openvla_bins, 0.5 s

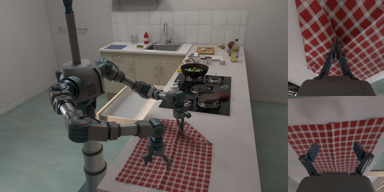R 61 338 1132, 4 91 42, -94 -11 33, 96. L 238 214 1529, 12 95 28, -90 22 -38, 2. Base. Camera 1792, -4 -91 -42

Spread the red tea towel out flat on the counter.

128 128 128 128 128 128 255 169 83 127 130 136 111 3 128 128 128
